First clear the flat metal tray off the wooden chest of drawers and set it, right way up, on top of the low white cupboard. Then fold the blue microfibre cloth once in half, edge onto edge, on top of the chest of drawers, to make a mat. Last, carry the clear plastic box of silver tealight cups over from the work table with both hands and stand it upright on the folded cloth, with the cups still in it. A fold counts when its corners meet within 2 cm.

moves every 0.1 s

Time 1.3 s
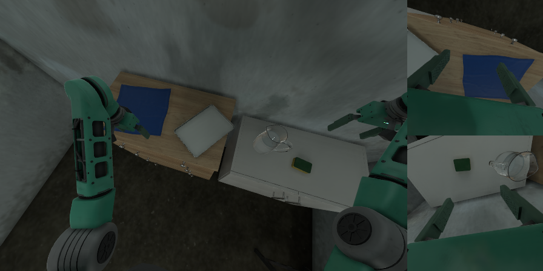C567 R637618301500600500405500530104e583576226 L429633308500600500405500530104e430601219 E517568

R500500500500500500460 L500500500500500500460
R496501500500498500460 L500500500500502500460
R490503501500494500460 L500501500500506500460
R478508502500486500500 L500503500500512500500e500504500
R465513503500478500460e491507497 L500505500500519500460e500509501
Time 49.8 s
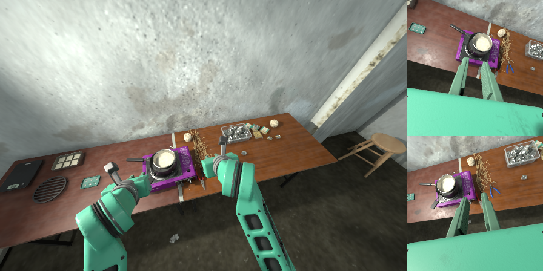C548 R509618326480570569596500528026e563626215 L442618306479570568596500529026e459620181 E483549

B521429497
B520431497
B520431496
B520433496
B520435496
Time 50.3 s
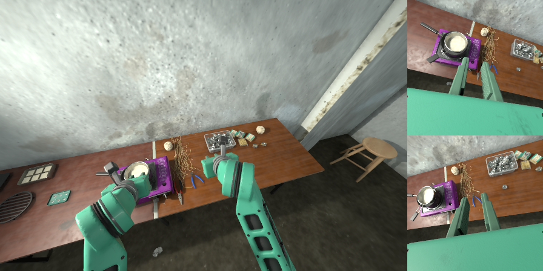C548 R509618326480570569596500528026e563626215 L442618306479570568596500529026e458620180 E483549

B519436497
B518439497
B517441497
B516444497
B515447497
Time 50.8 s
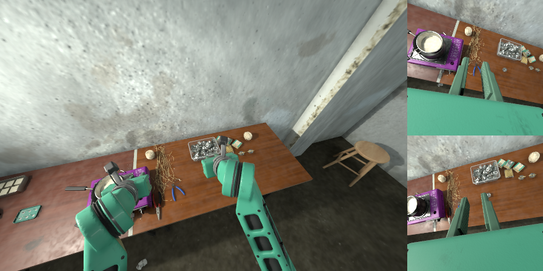C548 R509618326480570569596500528026e563626215 L442618306479570568596500529026e458620180 E483549

B515449497
B514453497
B513457498
B512459498
B511463498
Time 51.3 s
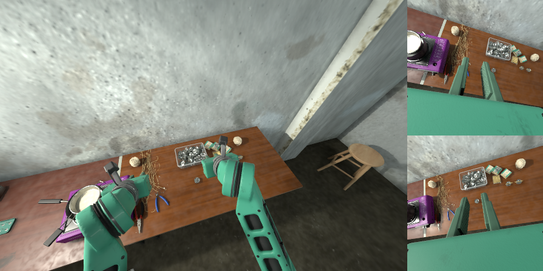C548 R509618326480570569596500528026e563626215 L442618306479570568596500529026e458620180 E483549

B505467498
B500472498
B499475499
B499479499
B500483499
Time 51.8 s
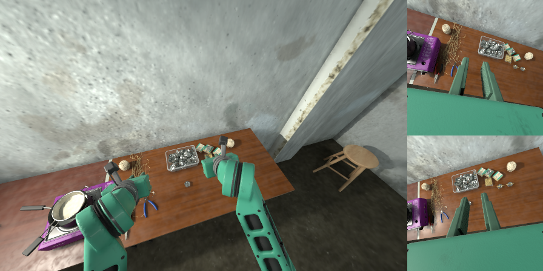C548 R509618326480570569596500528026e563626215 L442618306479570568596500529026e458620180 E483549

B500488499
B500492500
hold
hold
hold
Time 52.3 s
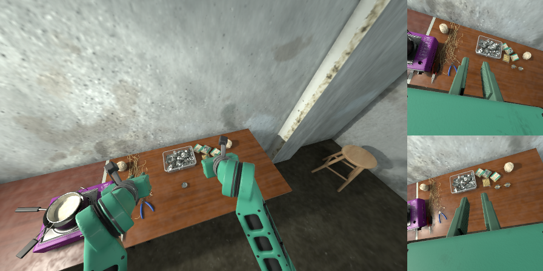C548 R509618326480570569596500528026e563626215 L442618306479570568596500529026e458620180 E483549

hold
R500502500 L500503500
R500506500e500506500 L500506500e500506500
R500511500e500512500 L500511500e500511501
R500515500e500516501 L501514500e500516501
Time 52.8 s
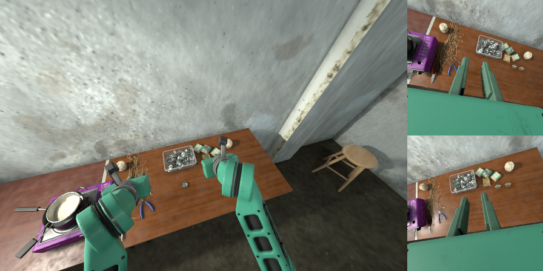C548 R509619326480570569596500528026e563626215 L442619306479570568596500529026e458620180 E483549

R500517500e500518500 L500517500e500518501
R500521500e500520500 L500520500e500520500
R500524500e501522499 L500524500e500522499
R500526500e501523498 L500526500e500523498
R500525500e501523499 L500525500e500523498
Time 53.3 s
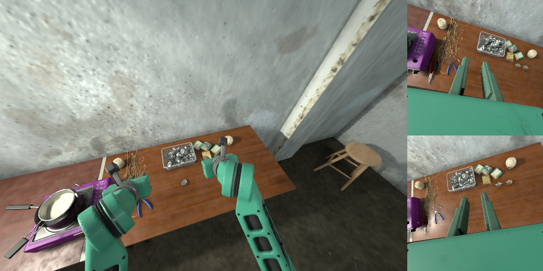C548 R509620326480570569596500528026e563626215 L442620306479570568596500529026e458620180 E483549

R500524500e500523499 L500524500e500522499
R500522500e500522500 L500522500e500522500
R500521500e500522500 L500521500e500522500
R500521500e500522500 L500522500e500522500
R500522500e500522500 L500523500e500522500
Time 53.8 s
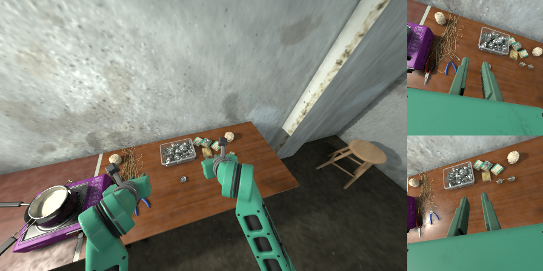C548 R509620326480570569596500528026e563626214 L442620306479570568596500529026e458620180 E483549

R500521500e500521500 L500521500e500522500
R500523500e500522500 L500522500e500522500
R500521500e500522500 L500521500e500522500
R500523500e500522500 L500523500e500522500
R500521500e500522500 L500521500e500522500
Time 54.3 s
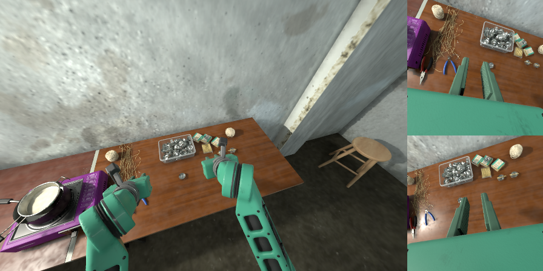C548 R509620326480570569596500528026e563626214 L442620306479570568596500529026e458620180 E483549

R500521500e500522500 L500521500e500522500
R500521500e500522500 L500522500e500522500
R500522500e500522500 L500521500e500522500
R500523500e500522500 L500523500e500522500
R500521500e500521500 L500521500e500521500
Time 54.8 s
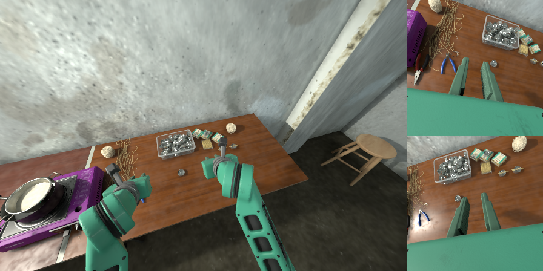C548 R509620326480570569596500528026e563626214 L442620306479570568596500529026e458620180 E483549

R500521500e500521500 L500521500e500521500
R500521500e500521500 L500521500e500521500
R500521500e500521500 L500521500e500521500
R500521500e500521500 L500521500e500521500
R500521500e500521500 L500520500e500521500
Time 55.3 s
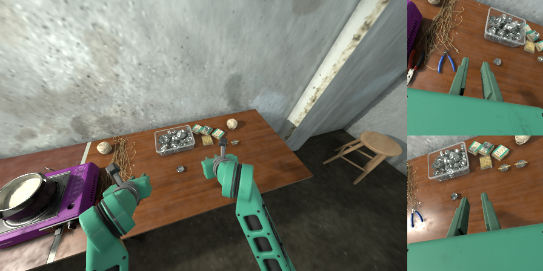C548 R509620326480570569596500528026e563626214 L442620306479570568596500529026e458621180 E483549

R500521500e500522500 L500521500e500521500
R500520500e500521500 L500520500e500521500
R500520500e500520500 L500520500e500521500
R500520500e500520500 L500520500e500520500
R500520500e500521500 L500520500e500520500
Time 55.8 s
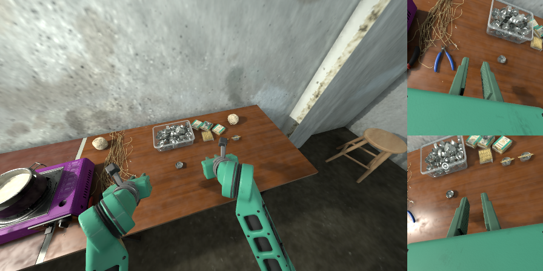C548 R509620326480570569596500528026e563626214 L442620306479570568596500529026e458621180 E483549

R500520500e500521500 L500521500e500521500
R500520500e500520500 L500520500e500521500
R500521500e500520500 L500520500e500521500
R500518500e499520501 L500518500e500519501
R500515500e499519502 L500515500e500518502
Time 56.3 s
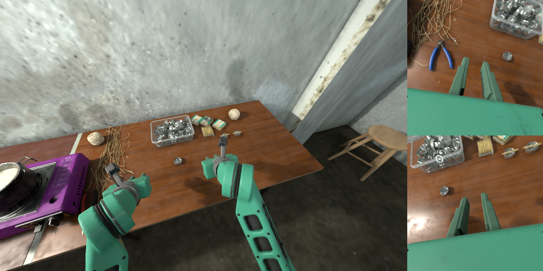C548 R509620326480570569596500528026e563626215 L442620306479570568596500529026e458620180 E483549

R500510500e499514502 L500510500e500514502
R500507500e499509502 L500506500e500509501
Re500504501
hold
R500500500
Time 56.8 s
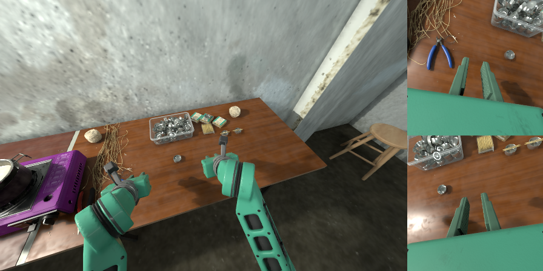C548 R509618326480570569596500528026e563626215 L442618306479570568596500529026e458620181 E483549

hold
hold
R497500507500500500496 L499500508500500500496
R494499516501500500500 L498499518501500500500
R488498531 L495498534
R484497543502500501500 L493497546502500501500
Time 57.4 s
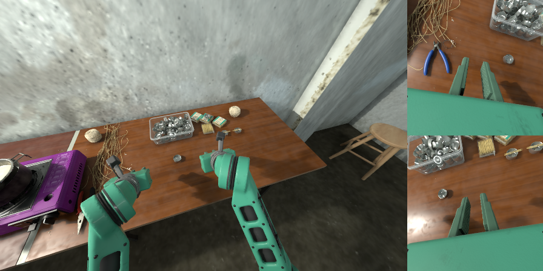C548 R507618333480569569596499528022e560625220 L441618313479570569596500529026e458619187 E483549

R481496551503500501500 L492496555503501501500
R480496553503500501500 L492496557503501501500
R479496553503500501500 L493496557503501501500
R480496553503500501500 L492496557503500501500
R480496553503500501500 L492496558503500501500
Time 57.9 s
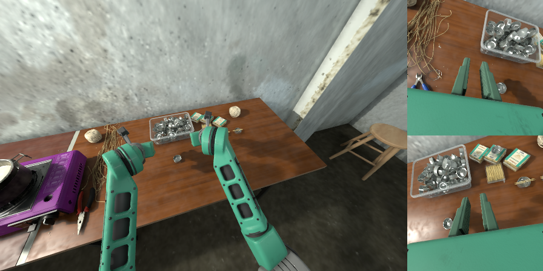C548 R497616360480566572596499528022e550616239 L437616342478566572596501528022e456610210 E483549

R479496553503500502500 L492496557504500501500
R480496551503500502500 L492496555504501500500
R482497546503500501500 L493497550503501500500
R486497535 L494497539
R491498523 L497498525
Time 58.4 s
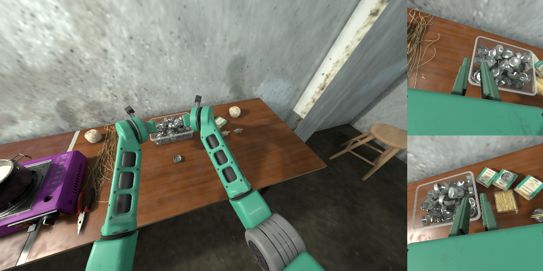C548 R487614384479563575596500528022e543601256 L434614369479563575596500528022e454596229 E483549

R496500510501500501500 L499500511501500501500
hold
hold
hold
hold
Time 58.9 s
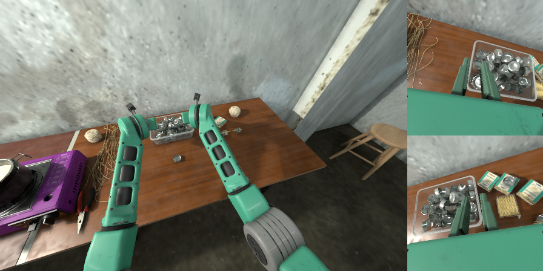C548 R486614387478562575596500528022e542599258 L434614372478562575596501528022e454593232 E483549

hold
R499504503 L499504502
R498508506 L498508505
R496514511 L495515512
R494519515 L494518517
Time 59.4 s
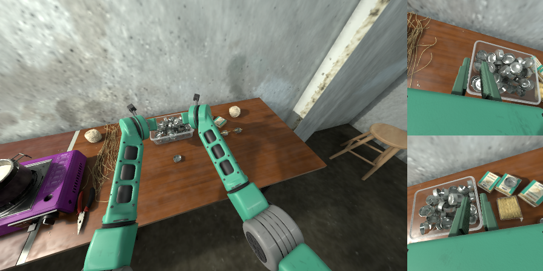C548 R485617389478562575596500528022e541598259 L433617374478562575596501528022e454592234 E483549

R494523517500501500500 L494523517500501499500
R495522515 L494522515
R496521511 L495522511
R498519507 L497518508
R499513504 L499513504
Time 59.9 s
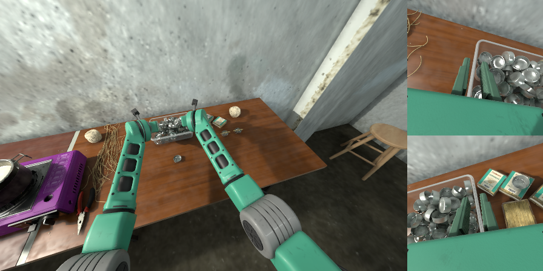C548 R483628396479562575596500527022e539592264 L430628381479563575596500527022e452586239 E483549

R500509502 L500508502
L500505501
R500502500
hold
hold
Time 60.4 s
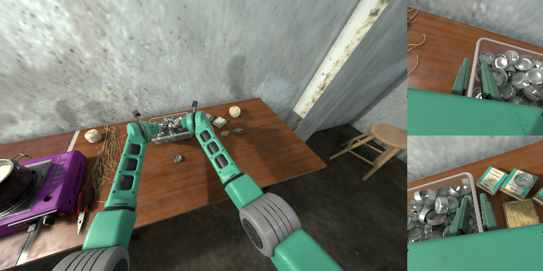C548 R483630397479562575596500527022e539592264 L430631382479562575596500527022e452585240 E483549

hold
R499501500500500500478 L500500500500500500478
L501501500
hold
hold
hold
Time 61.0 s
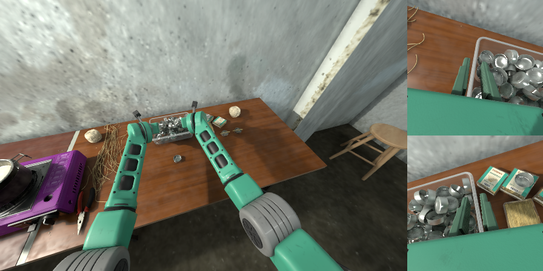C548 R483631397479562575596500527022e539591265 L430631382479562575596500527022e452585240 E483549

hold
hold
hold
hold
hold
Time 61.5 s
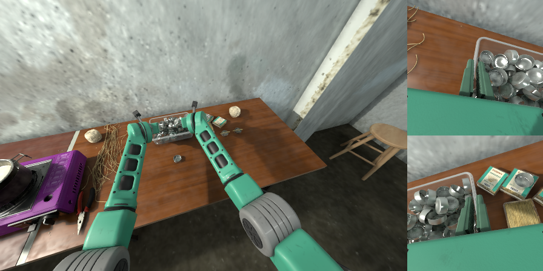C548 R483631397479562575596500527008e539591264 L430631382479562575596500527008e452585240 E483549

hold
hold
R500495499 L500494499
R500488497 L501487498
R501476496 L501476496500500501500
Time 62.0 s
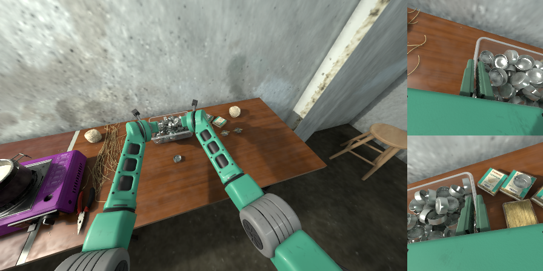C548 R483627396479562575596501527007e539592264 L430627381479562575596499527007e452586240 E483549

R502469494 L502468494
R503463489 L503463489
R504463484500500499500 L505463484
R506463475 L507463475
R508462468 L509462468
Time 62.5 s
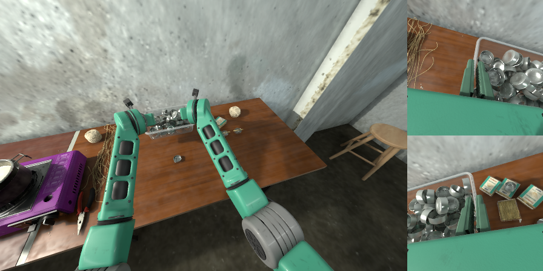C548 R485608387478562575596501527007e541595260 L433609372479562576596499527007e453590234 E483549

R509461463 L510461463
R509462463e502507490 L510462462e505507479
R509462464500499499500 L510462463500499501500
R509460463 L510460463
R510463462 L510462463
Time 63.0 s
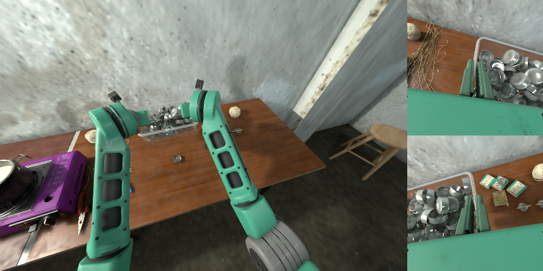C548 R490589368478562576596500528007e543602252 L438589353478562576596500528007e456596223 E483549

R509461462 L510461462
R509461463 L510461463499499500500
R509462464 L510462463
R509462464 L510462464
R508466467 L509466466
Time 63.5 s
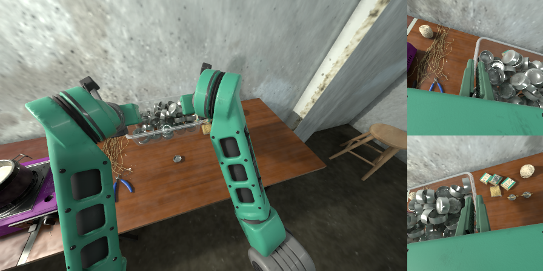C548 R495569349478562576596500528007e543600247 L442569333478562576596499529007e458595217 E483549

R506474475 L507474475
R504483484 L505483484
R501492493 L503492493
R500497498
L501500500
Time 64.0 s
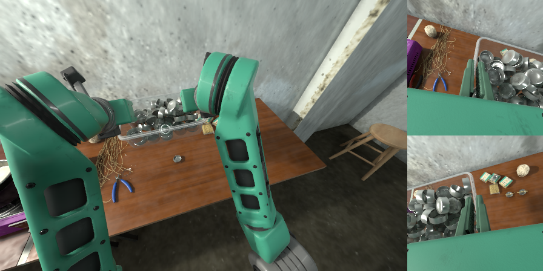C548 R496563343478562575596500528007e542598246 L444563327478562575596499529007e458593215 E483549

R499501500500500500500
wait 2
R499500501500500499500 B500501501
B500504502
R499500500 B500509505
B500515508
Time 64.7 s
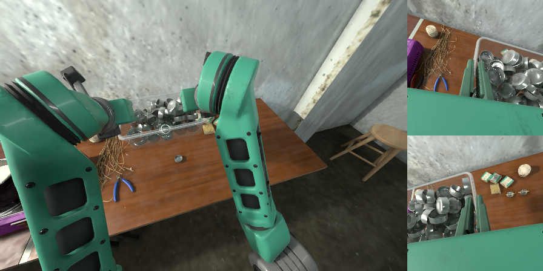C548 R496563343477562575596500529007e542598246 L444563327478562575596499529007e458593215 E483549

B501521511
B501526513
B501531516
B501535519
B501540521
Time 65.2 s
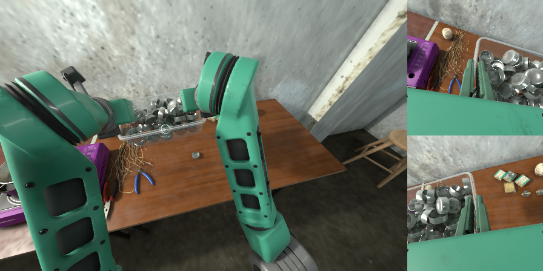C548 R496563343477562575596500528007e542598246 L444563327478562575596499529007e458593215 E483549

B501544523
B501548525
B501552527
B501555529
B501559531
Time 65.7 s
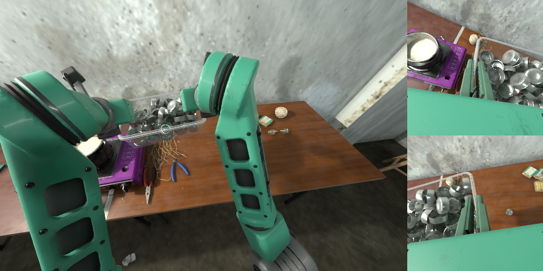C548 R496563343477562575596500528007e542598246 L444563327478562575596499529007e458593215 E483549

B500562533
R498501500 B500564534
B501567536
B501570537
B501572538
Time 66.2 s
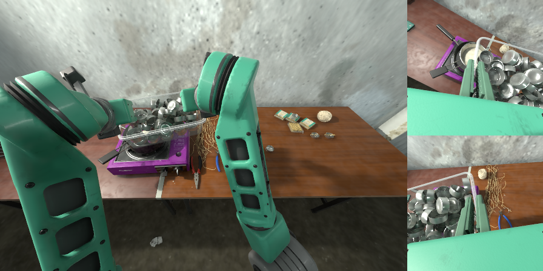C548 R496563343477562575596500528007e542598246 L444563327478562575596499529007e458593215 E483549

B501573538
B500573539
B500574539
B500576540
B501576540
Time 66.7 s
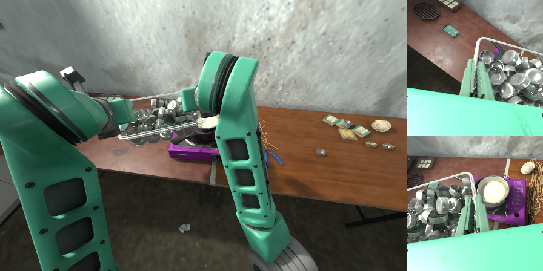C548 R496563343477562575596500529007e542598246 L444563327478562575596499529007e458593215 E483549

B501574539
B501572538
B500572538
B500571537
B501569536
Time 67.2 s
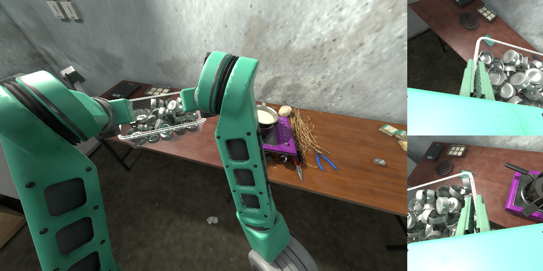C548 R496563343477562575596501529007e542598246 L444563327478562575596499529007e459593215 E483549

B501567536
B501563534
B501561532
B501559531
B501555529
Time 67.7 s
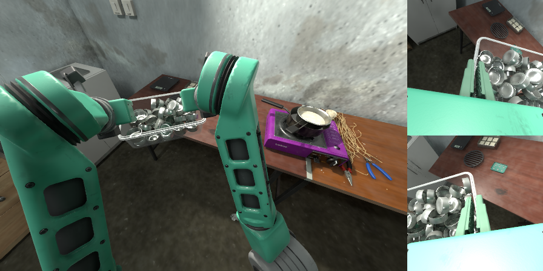C548 R496563343477562575596501529007e542598246 L444563327478562575596499529007e459593215 E483549

B501551527
B501546524
B501542522
B501538520
B501534518
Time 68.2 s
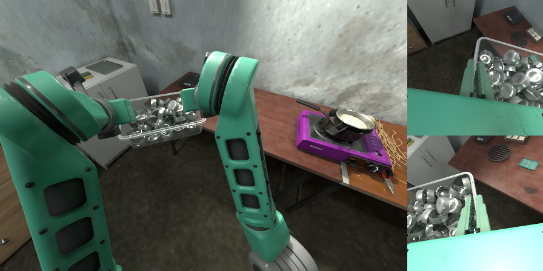C548 R496563343477562575596501529007e542598246 L444563327478562575596499529007e459593215 E483549

B501529515
B501524512
B500519510
B500513507
B500508505
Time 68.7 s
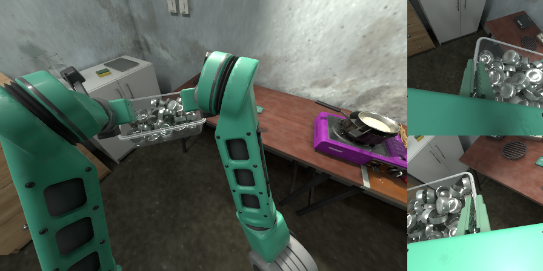C548 R496563343477562575596501529007e543598246 L444563327478562575596499529007e459593215 E483549

hold
B503502502
B507503503
B511506507
B516509510
